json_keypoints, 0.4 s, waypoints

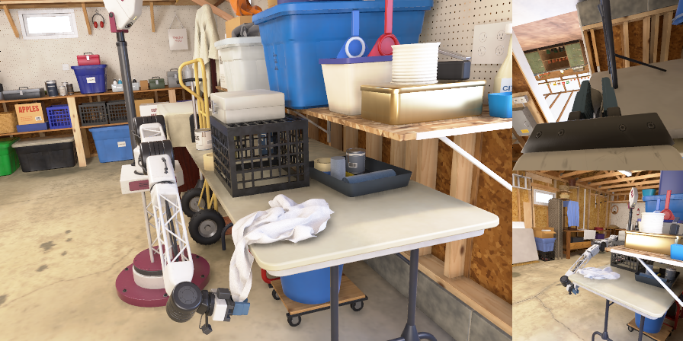R 223 -1206 532, 95 0 -31, 0 100 0, 17. Camera -3 -2274 1270, 25 93 -27, 96 -28 -6
{"arm": {"points": [109.3, -1206.3, 568.7, 223.5, -1224.6, 531.7, 223.4, -1187.7, 531.7]}}

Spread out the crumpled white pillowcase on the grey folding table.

{"arm": {"points": [108.7, -1206.5, 567.6, 223.0, -1217.5, 530.9, 223.0, -1194.7, 531.0]}}
